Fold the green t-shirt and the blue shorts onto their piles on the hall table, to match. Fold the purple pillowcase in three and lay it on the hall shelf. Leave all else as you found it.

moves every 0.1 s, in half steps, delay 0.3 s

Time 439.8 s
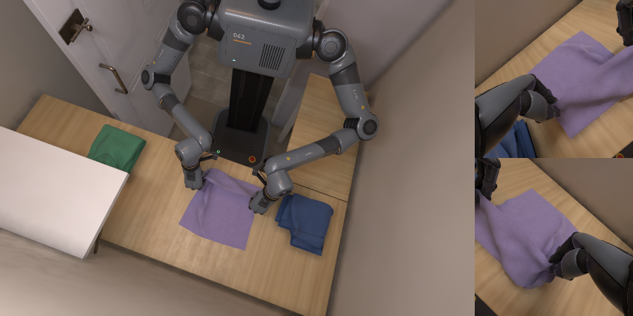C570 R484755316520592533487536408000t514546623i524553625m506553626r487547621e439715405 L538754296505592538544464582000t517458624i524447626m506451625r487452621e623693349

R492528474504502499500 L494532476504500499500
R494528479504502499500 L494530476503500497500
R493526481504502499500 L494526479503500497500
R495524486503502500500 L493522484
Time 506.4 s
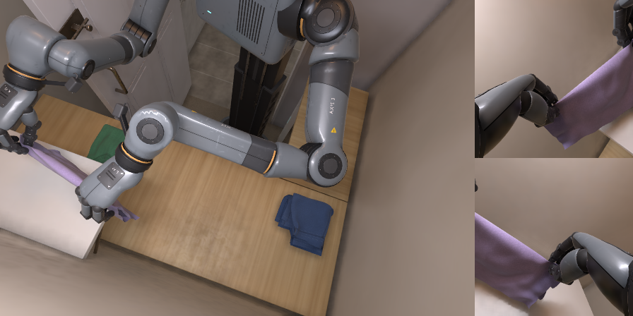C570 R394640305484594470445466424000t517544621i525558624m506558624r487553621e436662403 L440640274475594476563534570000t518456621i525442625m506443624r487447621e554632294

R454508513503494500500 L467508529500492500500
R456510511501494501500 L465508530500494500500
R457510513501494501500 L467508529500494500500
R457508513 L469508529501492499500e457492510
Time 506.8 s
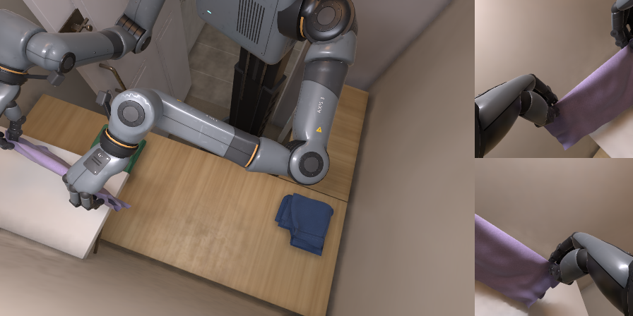C570 R385640308485594470448467422000t517544621i524558624m506558624r487553621e432660405 L434640280477594475559534574000t518456621i525442625m506443624r487447621e545633296

R459508512500496500500 L469510529501494499500
R463510510500494500500 L470510526500494500500
R464510509501496501500 L472510523500494500500
R466510507501496501500 L475510520501496499500
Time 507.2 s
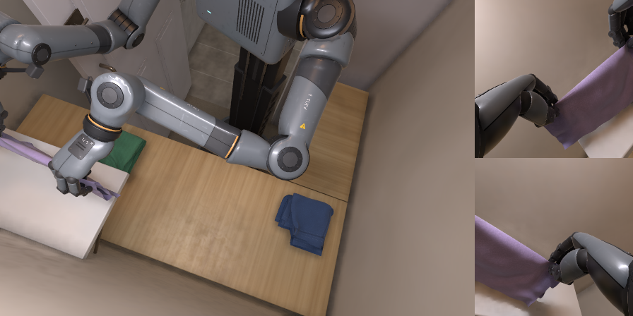C570 R374640311485594471452467419000t517544621i524558624m506558624r487553621e427657407 L425640288479594475554533577000t518456621i525442625m506443624r487447621e532632299

R473510506 L481512518501496499500
R479510504501498499500 L485510514500496500500
R484510501 L493508510
R490510498501500501500 L497510506
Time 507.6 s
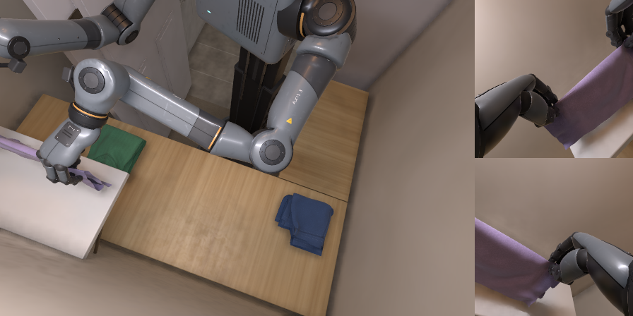C570 R367641312486595471455468417000t517544621i524558624m506558624r487553621e425655408 L420641292481595475552532579000t518456621i525442625m506443624r487447621e526632301

R496512498501500501500 L500514500503498500500
R499516496 L502516496
R497522494 L500522494
R496526493 L500526492
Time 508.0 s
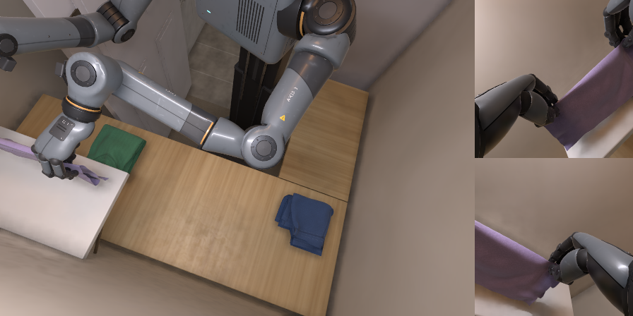C570 R364642313487595471456469416000t517544621i524558624m506558624r487553621e423654408 L417641295481595474551532580000t518456621i525442625m506443624r487447621e523631303

R497528491501500499500 L499530490
R497530491 L499532487501500499500
R498530489 L499530487
R496532487503500500500 L498528489e504498496
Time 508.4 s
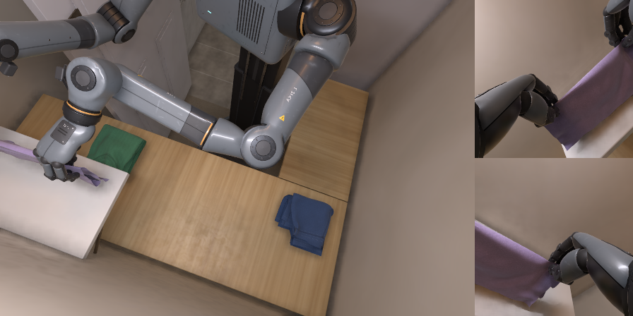C570 R363645311487595472456469416000t517544621i524558624m506558624r487553621e423654407 L417644294482595475550531581000t518456621i525442625m506443624r487447621e523633304

R496530487 L498528486501502499500
R496528487 L496528481
R495528483501500499500 L496530481504500499500
R493530481504500499500 L493530481504500499500
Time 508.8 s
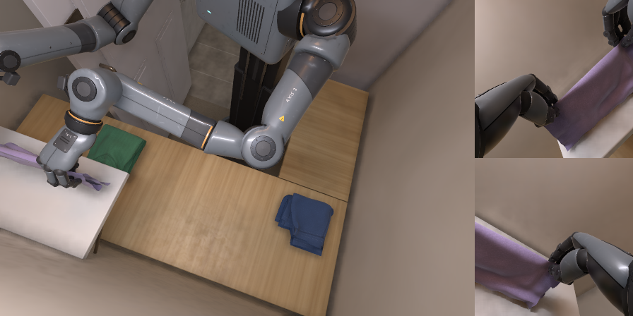C570 R362649309488596473456471415000t517544621i524558624m506558624r487553621e424654406 L416649292482595476550530581000t518456621i525442625m506443624r487447621e523633304

R492530480506500497500 L492530480504500499500
R491530479 L494530479506500497500
R492528477504500499500 L495530477
R495530480506502497500 L495528477503500497500
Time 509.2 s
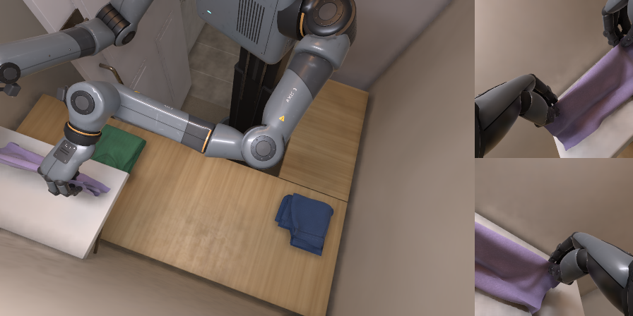C570 R361654305489596475456473415000t517544621i524558624m506558624r487553621e424653404 L414654288484596478551527582000t518456621i525442625m506443624r487447621e523633304

R495528480504502499500 L496528479504500496500
R495528483504500499500 L495526480504500499500
R495524483 L496526481504500499500
R495524483504500499500 L496526481
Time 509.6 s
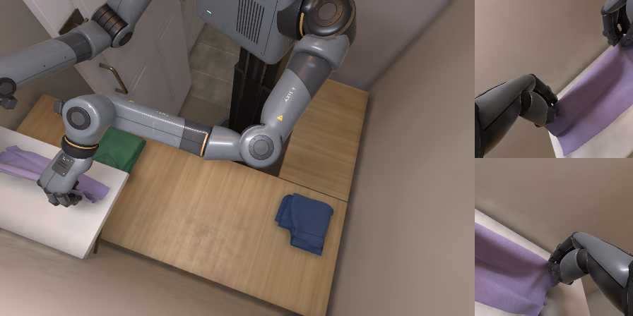C570 R359659301491597479455477414000t517544621i524558624m506558624r487553621e423650400 L413659283486597481551523583000t518456621i525442625m506443624r487447621e522634305

R493524481 L495524480504500499500
R493526481503500497500 L495526480504500499500
R493526481503500497500 L495526480504500499500
R493526481504500499500 L496528481
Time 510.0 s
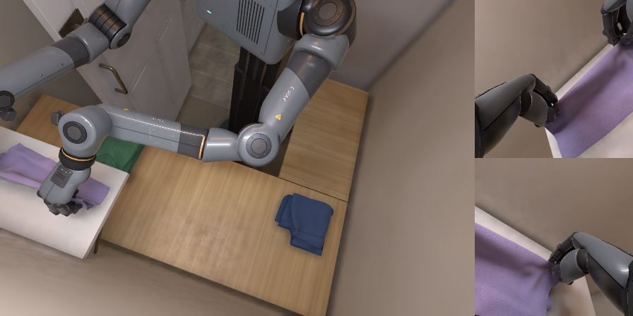C570 R358663297492598482454481413000t517544621i524558624m506558624r487553621e423647396 L412663279488598484552520583000t518456621i525442625m506443624r487447621e521633306

R493526484 L495526483503500497500
R495524486503500500500 L496526484
R495522489 L496522484503500500500
R495520489501500499500 L498520486503502500500
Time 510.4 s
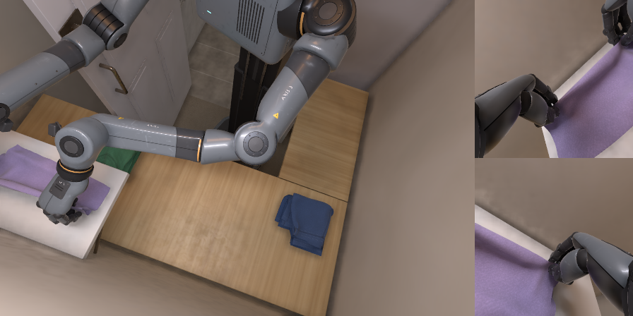C570 R357667293494599485454484413000t517544621i524558624m506558624r487553621e423643391 L410667275489599487552517584000t518456621i525442625m506443624r487447621e519633306

R495520489503500497500 L498518489501500499500
R496516490 L499516490501500499500
R497514494 L499514493501500499500
R497512497 L500512494
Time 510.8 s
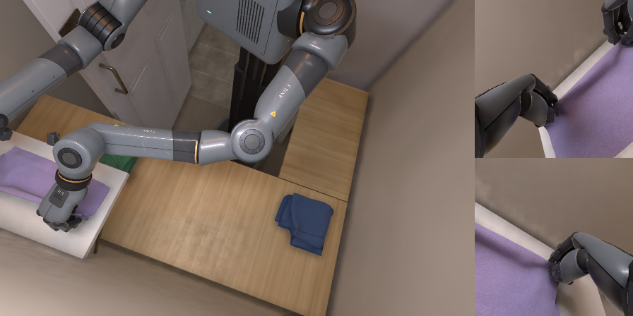C570 R356671290495599487454486412000t517545621i524558624m506558624r487553621e423639387 L409670272490599489552514584000t518456621i525442625m506443624r487447621e518633307

L500510497
hold
hold
Rt502514494i499487495m500494498 Lt502486494i499514495m500505498
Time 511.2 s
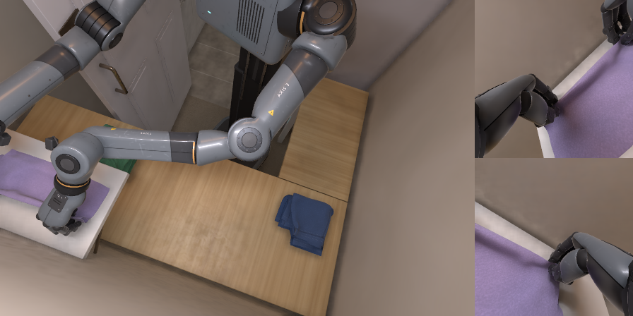C570 R355672288496599488454487412000t517545621i524558624m506558624r487553621e423636385 L408672270491599490552513584000t518456621i525442625m506443624r487447621e516632308

Rt502511496i499489496m500495498 Lt501489496i499512496m500504498
Rt501509497i499490497 L501508499t501491497i499511497m500504499
R499506499t501504499i499493498m500498499r500502500 L500508497t500496498i499507497m500502499r500498500
R499506496t500496501i500498499m500500499r500505500 Lt500504501i500502499m500499500r500495500
R500508494t500485502i501508500m500507500r499508499 L500508497t499514502i501493499m500492500r499493499
Rt499490502i500503500m500502500r500505500 L499508496t499510503i500497500m500496501r499494500
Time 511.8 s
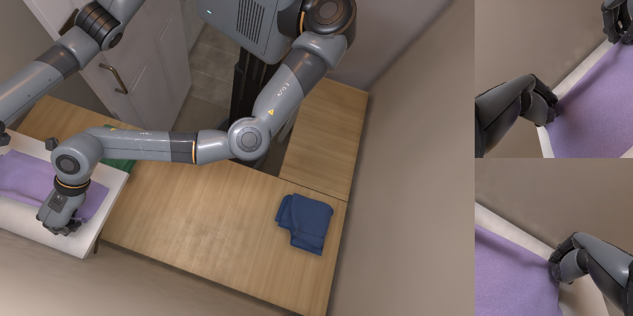C570 R355672288496599488454487412000t517544621i524558625m506558624r487554621e423636385 L408672270491599490552513584000t518457621i524442625m506443624r487447621e516632308

R500508497t500488501i501508500m500506501r499508500 Lt499512502i501492501m500493501r499490500
Rt500491500i501507500m500507500r499509501 Lt500509500i501493500m500494500r499490501
Rt500493500 L499506501m500494500
Lr500497500
